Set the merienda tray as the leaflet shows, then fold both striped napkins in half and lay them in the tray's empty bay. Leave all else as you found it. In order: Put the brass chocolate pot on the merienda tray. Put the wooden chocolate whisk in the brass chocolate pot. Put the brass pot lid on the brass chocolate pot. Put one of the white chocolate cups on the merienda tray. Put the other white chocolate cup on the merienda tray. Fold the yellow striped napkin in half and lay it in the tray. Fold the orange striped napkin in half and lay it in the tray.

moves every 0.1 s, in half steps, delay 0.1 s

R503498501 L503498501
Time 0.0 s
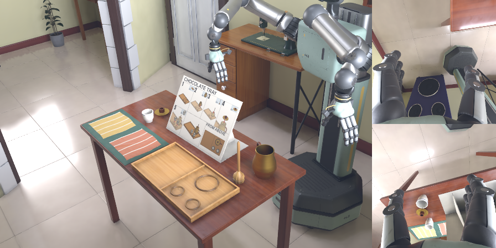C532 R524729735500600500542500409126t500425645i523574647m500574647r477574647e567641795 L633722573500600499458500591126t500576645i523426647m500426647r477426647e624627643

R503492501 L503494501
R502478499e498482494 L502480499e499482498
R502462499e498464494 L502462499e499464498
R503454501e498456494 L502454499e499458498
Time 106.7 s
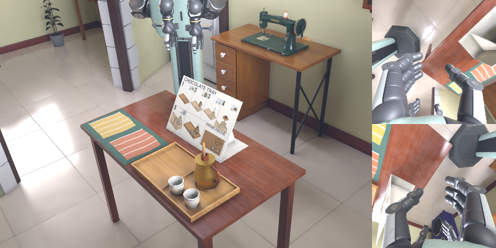C532 R465695768500600500523500597045t500468645i523531647m500531647r477531647e412611826 L499695758500600500477500403045t500532645i523469647m500469646r477469646e558615802

B504440583
B504439584
B504441580
B505442578
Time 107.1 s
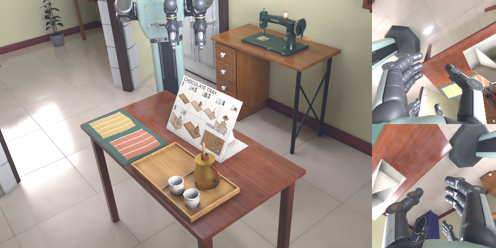C532 R469695773500600500500500600045t500468645i523531647m500531647r477531647e404611816 L505695771500600500499500400045t500532645i523469647m500469646r477469646e551615830

B504444577
B504447574
B503449570
B503451567
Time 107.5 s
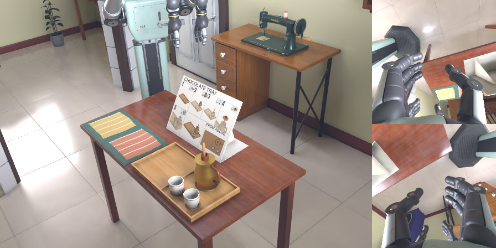C532 R472695779500600500474500597045t500468645i523531647m500531647r477531647e399611806 L508695787500600500526500403045t500532645i523469647m500469646r477469646e539615853

B503455562
B503457558
B502461553
B501466546
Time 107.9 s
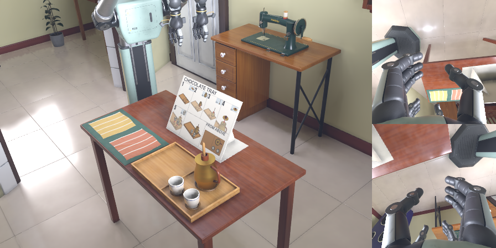C532 R474695784500600500456500590045t500468645i523531647m500531647r477531647e397611796 L507695798500600500543500410045t500532645i523469647m500469646r477469646e525615870

B501470541
B501474535
B500479529
B500483524
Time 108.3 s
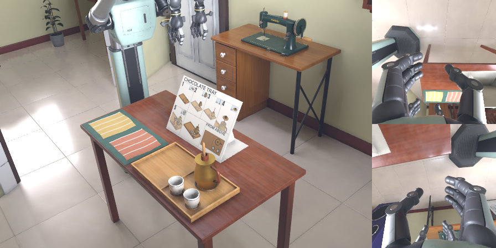C532 R474695788500600500446500584045t500468645i523531647m500531647r477531647e397611790 L506695806500600500554500416045t500532645i523469647m500469646r477469646e514615880

B500489516
B500493509
hold
B500494501
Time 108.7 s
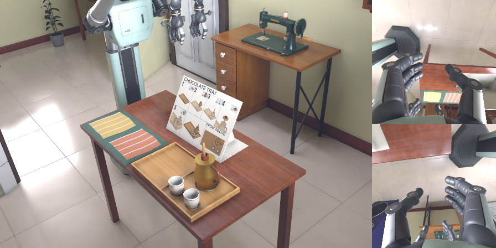C532 R474695789500600500442500582045t500468645i523531647m500531647r477531647e397611787 L505695808500600500557500418045t500532645i523469647m500469646r477469646e509615883

B500487500
B500478500
B500470500
B500462501
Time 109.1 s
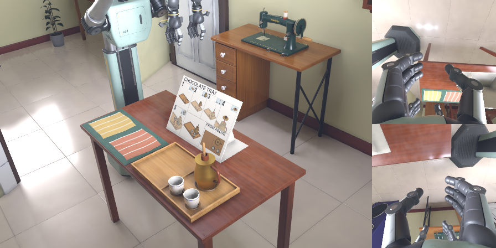C532 R471695787499600500442500582045t500468645i523531647m500531647r477531647e392611784 L502695806499600500558500418045t500532645i523469647m500469646r477469646e504615880

B500455501
B500449501
B500444501
B500440501
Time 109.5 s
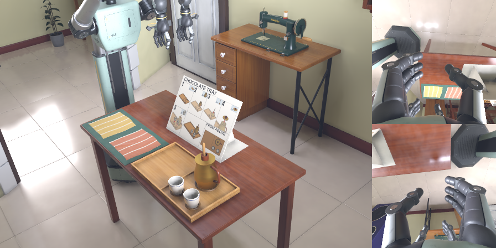C532 R452695773500600500442500581045t500468645i523531647m500531647r477531647e376611772 L483695793500600500558500418045t500532645i523469647m500469646r477469646e488615869

B500436500
B500432500
B500431501
B500430501
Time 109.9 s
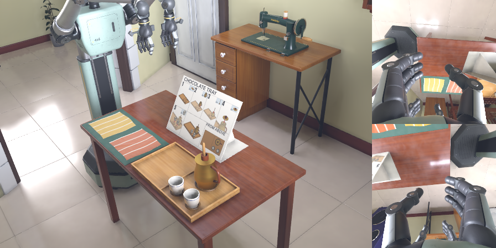C532 R432695759500600500442500581045t500468645i523531647m500531647r477531647e354611756 L463695778500600500558500418045t500532645i523469647m500469646r477469646e466615853

B500430501
B501433501
B501436501
B500439501
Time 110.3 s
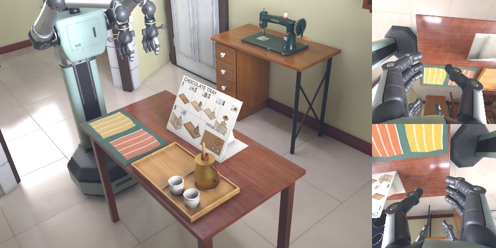C532 R404695739500600500442500581045t500468645i523531647m500531647r477531647e330611738 L435695758500600500558500419045t500532645i523469647m500469646r477469646e441615836

B500444501
B500449501
B500455500
B500462500
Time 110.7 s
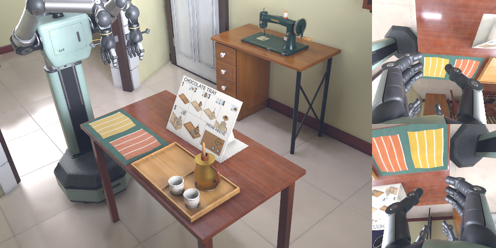C532 R385695725500600500441500581045t500468645i523531647m500531647r477531647e310611723 L415695744500600500558500419045t500532645i523469647m500469646r477469646e420615821

B500469501
B500478501
B500486500
B500494500
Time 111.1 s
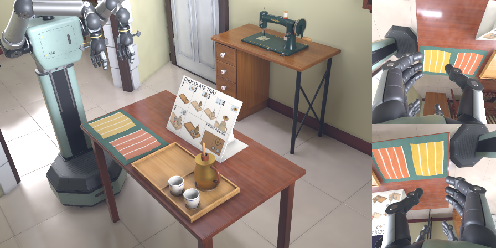C532 R375695718500600500441500581045t500468645i523531647m500531647r477531647e298611715 L406695737500600500559500419045t500532645i523469647m500469646r477469646e409615813

B500497503
B500494509
B500488516
B500483522
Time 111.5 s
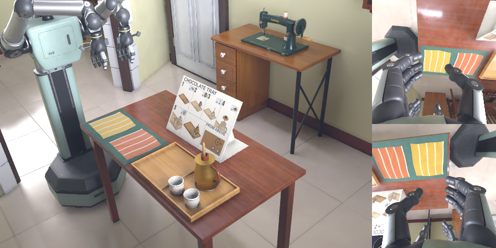C532 R376695718499600500440500580045t500468645i523531647m500531647r477531647e297611714 L406695739499600500560500420045t500532645i523469647m500469646r477469646e407615813

B500478528
B501474535
B501469541
B502465548
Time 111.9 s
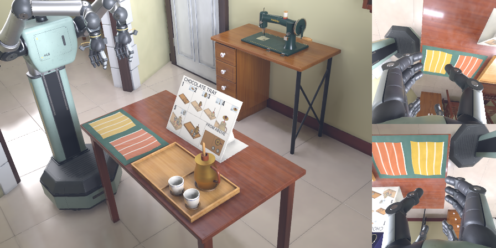C532 R374695720500600500433500574045t500468645i523531647m500531647r477531647e297611709 L402695743500600500567500426045t500532645i523469647m500469646r477469646e398615817

B502462552
B502458557
B502453562
B503451566
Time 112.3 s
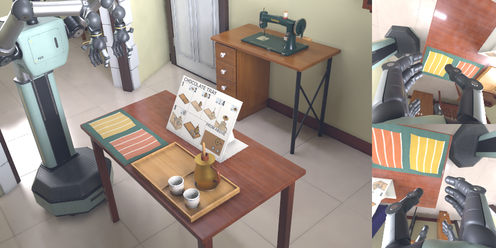C532 R374695725500600500421500561045t500468645i523531647m500531647r477531647e299611701 L397695753500600500579500439045t500532645i523469647m500469646r477469646e381615824

B503449569
B504446573
B504442578
B504440580
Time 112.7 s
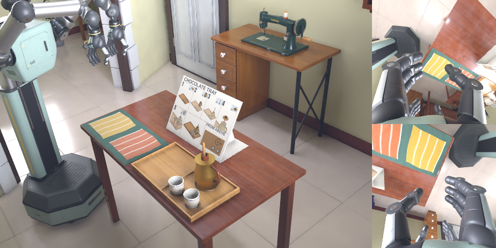C532 R371695731500600500410500543045t500468645i523531647m500531647r477531647e303611692 L388695762500600500590500457045t500532645i523469647m500469646r477469646e358615829

B505439582
B505440581
B505438584
B504439582
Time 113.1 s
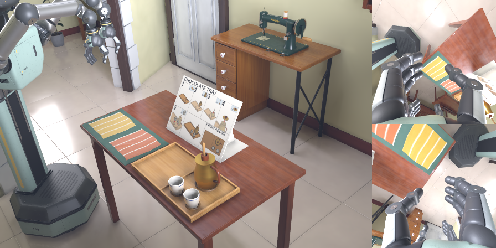C532 R367695735500600500402500522045t500468645i523531647m500531647r477531647e311611681 L377695770500600500598500478045t500532645i523469647m500469646r477469646e329615828

B505438583
B505440580
B504441580
B504443578
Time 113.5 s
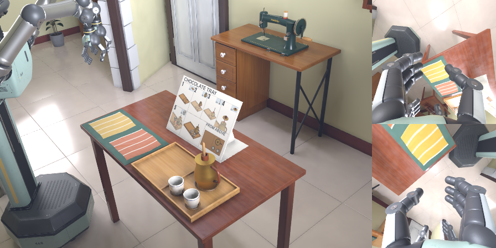C532 R361695740500600500400500493045t500468645i523531647m500531647r477531647e321611673 L360695776500600500600500506045t500532645i523469647m500469646r477469646e301615820

B504444576
B504446572
B503449569
B503451566
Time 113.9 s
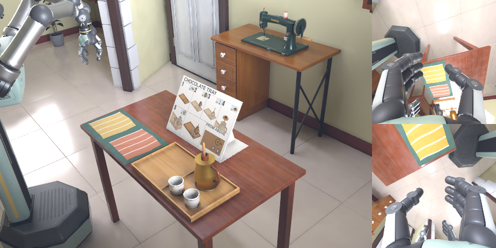C532 R356695742500600500404500473045t500468645i523531647m500531647r477531647e331611669 L348695778500600500596500526045t500532645i523469647m500469646r477469646e279615806

B502454561
B502458556
B502462551
B502467545
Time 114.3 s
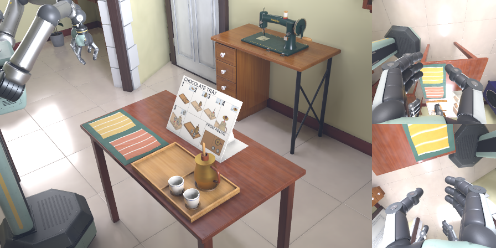C532 R350695743500600500411500454045t500468645i523531647m500531647r477531647e341611666 L335695776500600500589500546045t500532645i523469647m500469646r477469646e262615791

B501471540
B501475534
B500480527
B500485520
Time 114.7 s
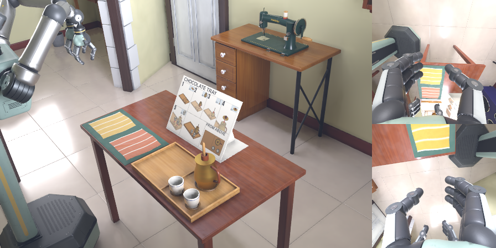C532 R347695743500600500417500444045t500468645i523531647m500531647r477531647e347611666 L328695774500600500583500556045t500532645i523469647m500469646r477469646e254615780

B500489514
B500494507
B500495503
B502489500
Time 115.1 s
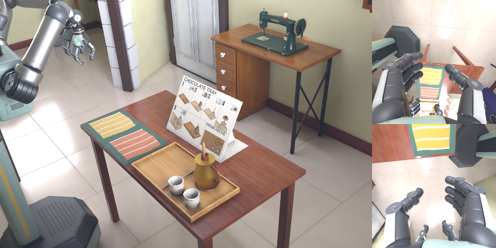C532 R346695743500600500420500441045t500468645i523531647m500531647r477531647e350611666 L326695773500600500581500559045t500532645i523469647m500469646r477469646e251615776

B503477500
B504464500
B505453500
B506446500
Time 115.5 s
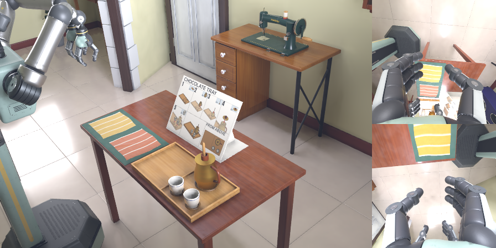C532 R354695735500600499420500441045t500468645i523531647m500531647r477531647e357611658 L334695766500600499581500559045t500532645i523469647m500469646r477469646e258615769

B507441500
B507438500
B507440500
B507441500
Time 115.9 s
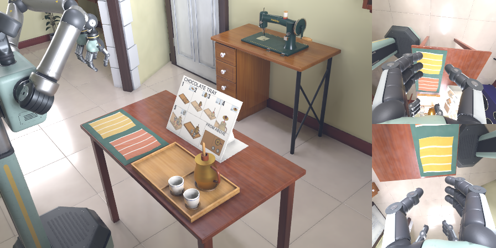C532 R373695715500600500420500441045t500468645i523531647m500531647r477531647e374611640 L353695745500600500581500559045t500532645i523469647m500469646r477469646e275615750

B506445500
B505454500
B504463500
B503476500
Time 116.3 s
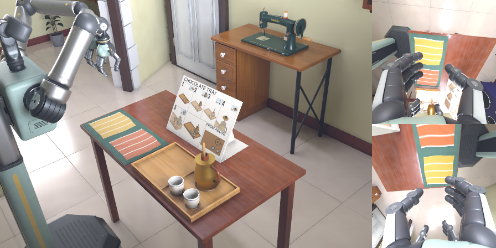C532 R389695698500600500420500441045t500468645i523531647m500531647r477531647e390611622 L369695728500600500581500559045t500532645i523469647m500469646r477469646e291615732

B502488500
hold
hold
hold
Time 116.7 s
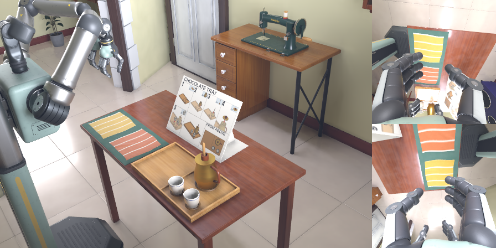C532 R392695695500600500420500441045t500468645i523531647m500531647r477531647e395611618 L372695725500600500581500559045t500532645i523469647m500469646r477469646e296615727

hold
hold
hold
hold
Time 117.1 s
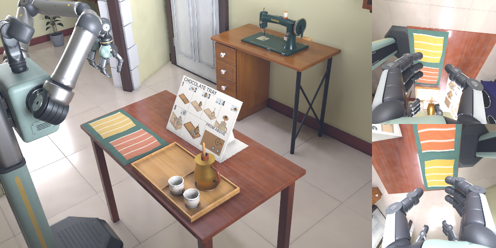C532 R391695695500600500420500441045t500468645i523531647m500531647r477531647e395611618 L371695726500600500581500559045t500532645i523469647m500469646r477469646e296615728

hold
R496518495 L496518495
R495542491 L495542491
R495568491 L492566490
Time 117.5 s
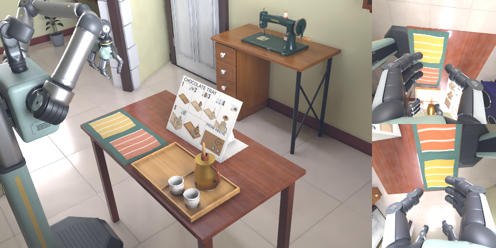C532 R391698695500600500420500441045t500468645i523531647m500531647r477531647e396612618 L371698725500600500581500559045t500532645i523469647m500469646r477469646e296616728

R492588490 L490586491500502500500
R487600490 L486598491e511542528
R487598488500502500500 L485598489500502500500e514542525
R486600486 L484600487e516556530
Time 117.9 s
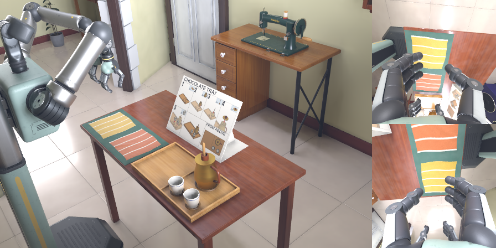C532 R389718694500600500419500441045t500468645i523531647m500531647r477531647e403621621 L369717724500600500581501558045t500532645i523469647m500469646r477469646e297624734

R488604485 L483604489501500502500e518568534
R489602489 L486600491e520566529
R487602490501500502500 L485600489500502500500e515574528
R489598489 L485596489e515568522
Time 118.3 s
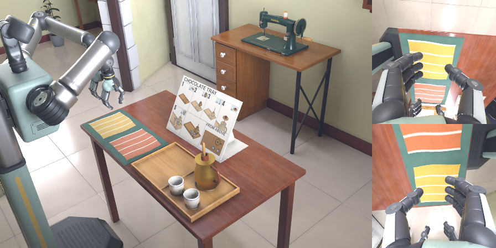C532 R386741691500600499419499442045t500468645i523531647m500531647r477531647e408633626 L366740722499600499582501557045t500532645i523469647m500469646r477469646e300637741

R489590489 L486590491502502499500e515566518
R489572489500500500500 L488572492e510562515
R495546491 L493546494e505542509
R498522494 L494522496500500500500
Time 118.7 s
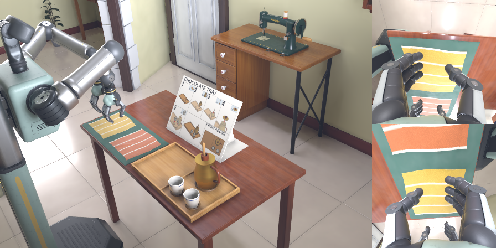C532 R384758690499600499419499442045t500468645i523531647m500531647r477531647e410645631 L364757721499600499583501556045t500532645i523469647m500469646r477469646e303651745

hold
hold
R499498496
hold
hold
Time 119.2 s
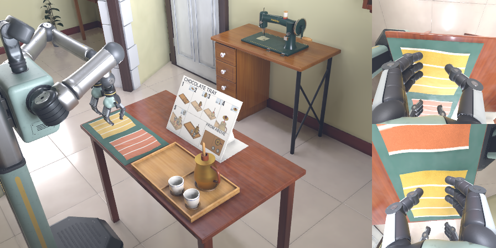C532 R383761689499600499419499442045t500468645i523531647m500531647r477531647e410647632 L363760720499600499583501556045t500532645i523469647m500469646r477469646e303654745

R501498497 L501498497
L503498497
hold
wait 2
R499516496500502500500 L502512495
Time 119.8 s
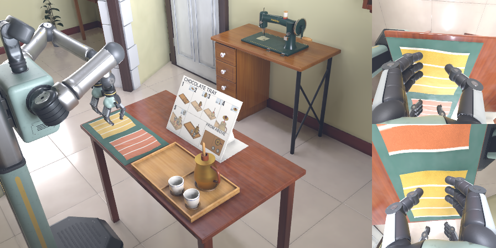C532 R384761689499600499419499442045t500468645i523531647m500531647r477531647e410647632 L364760720499600499583501556045t500532645i523469647m500469646r477469646e304654745

R499532496 L505528492500502500500
R499542498 L507538491
R499544498 L506540493
R499538496 L502536495502502499500
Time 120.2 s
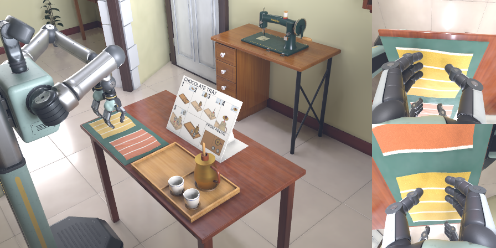C532 R383766689499600499418499443045t500468645i523531647m500531647r477531647e410651633 L365765719499600499583502555045t500532645i523469647m500469646r477469646e306657745

R499530498e508538503 L499530496
R499516496e509530501 L499516498e504520500
Le497514503
R499498498
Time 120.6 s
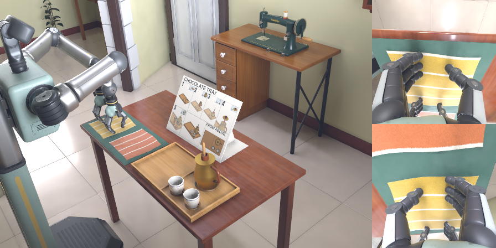C532 R383774689499600499418498442045t500468645i523531647m500531647r477531647e411658634 L365772719499600499584501555045t500532645i523469647m500469646r477469646e309661745

hold
L499498496
R499500498 L498500494
R499502498 L498502494
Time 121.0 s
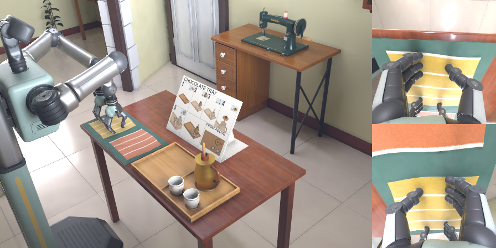C532 R383774689499600499418499442045t500468645i523531647m500531647r477531647e411658634 L365772719499600499584501555045t500532645i523469647m500469646r477469646e308662746

R497504499 L499504496
R499504496 L499504496
R499504496 L499504496
R499506498 Lt500501501
